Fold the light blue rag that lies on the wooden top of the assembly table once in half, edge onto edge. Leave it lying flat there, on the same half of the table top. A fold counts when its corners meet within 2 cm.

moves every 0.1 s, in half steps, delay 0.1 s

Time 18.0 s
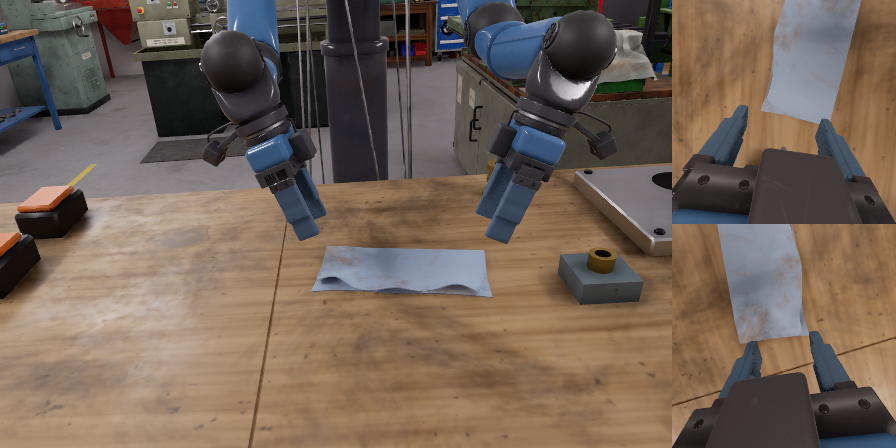C527 R492579405533594488489492401054e464540491 L547579397464593490511515598074e569530483

R529546479505506528460 L458546483491498472460
R522542485503504522460 L466542485493498478460
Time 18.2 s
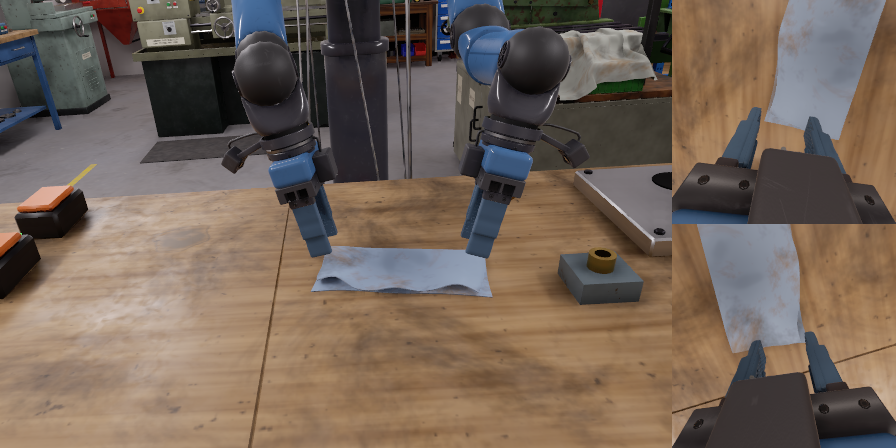C527 R496585402521597491488493401041e469535488 L542585395476596486512518598045e563530483

R514538492504502516466 L476538489494498486462
R508536496502500510500 L486536496498500492500
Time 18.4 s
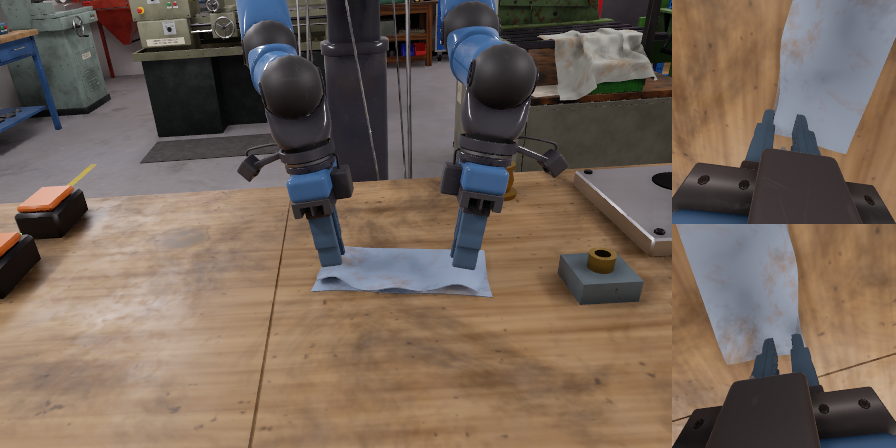C527 R498590401514599492487494401012e473531484 L539589394483597483513519597016e559529483

R502532496 L496530500
R500528500 L500526500
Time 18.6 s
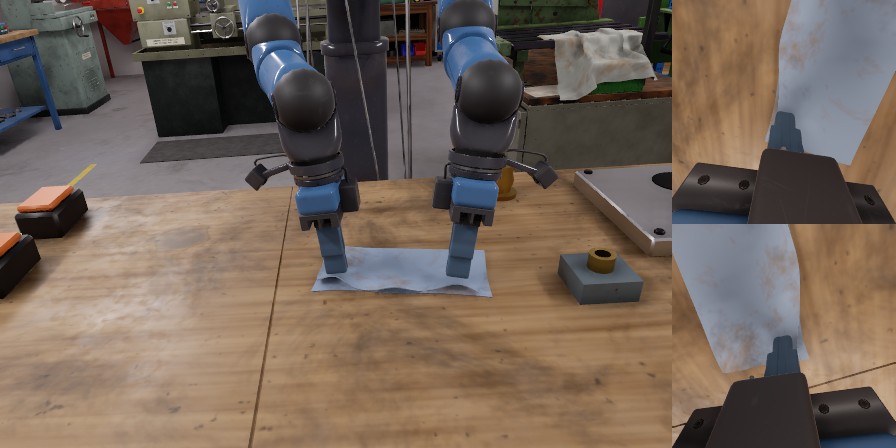C527 R498595400511599493487494401000e475527482 L538594393485598483514519597000e557527482

R500514500 L500516500
hold
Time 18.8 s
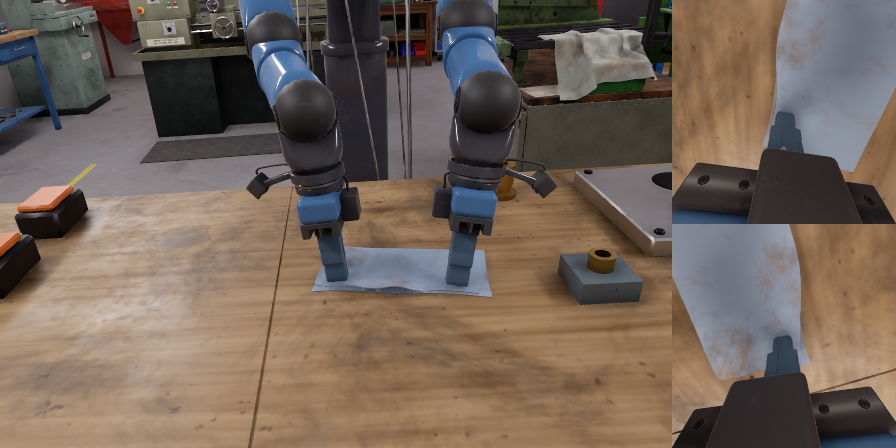C527 R498596400511599493487494401000e475527482 L538595393485597483514519597000e557526481

hold
hold
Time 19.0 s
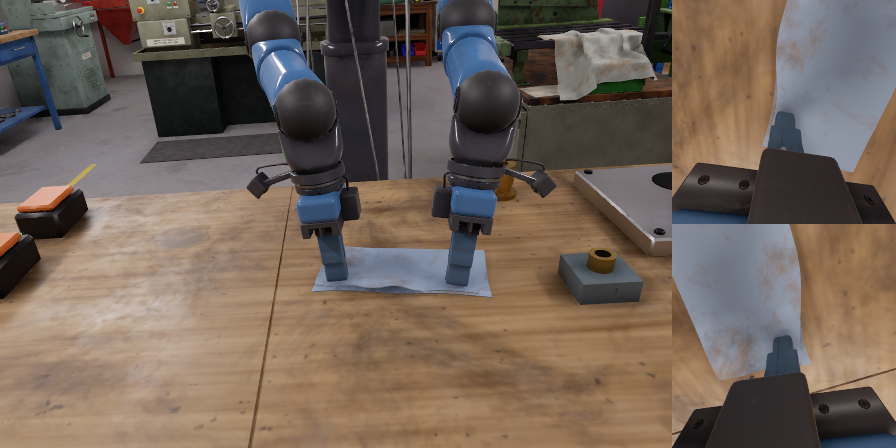C527 R498596400511599492487494401000e475527482 L538596393485597483514519597000e557526481

R498506500 L506504498
R496506500 L512502496
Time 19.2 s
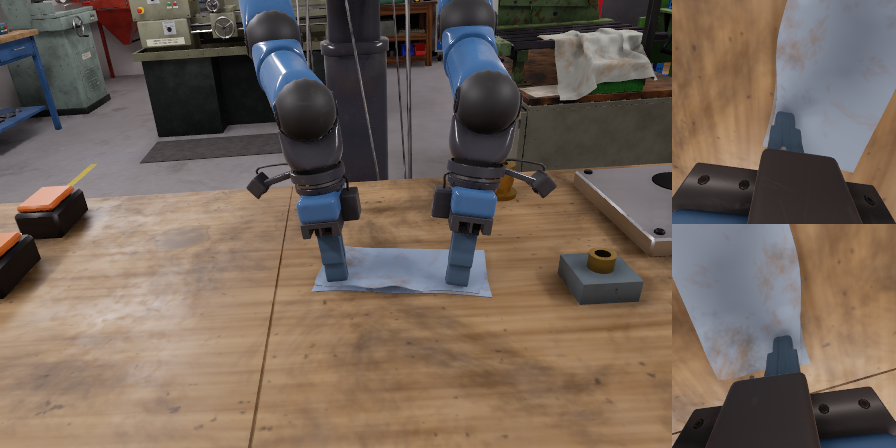C527 R498596400511599492487494401000e475527482 L538596393485597483514519597000e557526481

R496506498 L516502496
R496506498 L516502494
